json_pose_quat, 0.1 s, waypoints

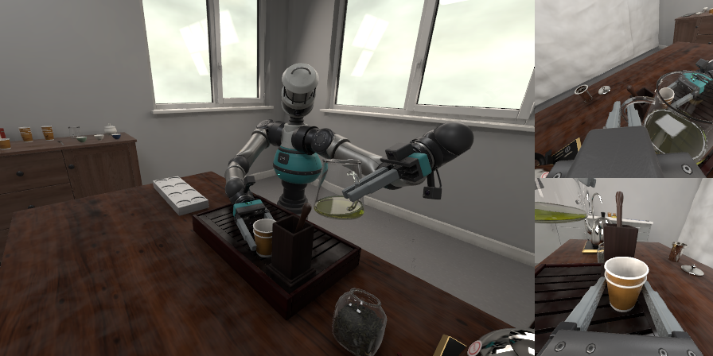R 479 366 87, 23 94 -24, 97 -24 0, 65. L 418 539 256, 83 -38 -41, -47 -87 -15, 11. Camera 819 763 438, -61 -72 -34, -77 64 2
{"right": {"position": [0.479, 0.366, 0.087], "rotation": [0.379, -0.621, -0.486, -0.485], "gripper": 0.065}, "left": {"position": [0.418, 0.539, 0.256], "rotation": [0.070, 0.804, -0.245, 0.537], "gripper": 0.011}}

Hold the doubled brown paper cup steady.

{"right": {"rotation": [0.379, -0.623, -0.484, -0.484], "gripper": 0.062}, "left": {"position": [0.437, 0.509, 0.278], "rotation": [0.055, 0.780, -0.303, 0.545], "gripper": 0.000}}
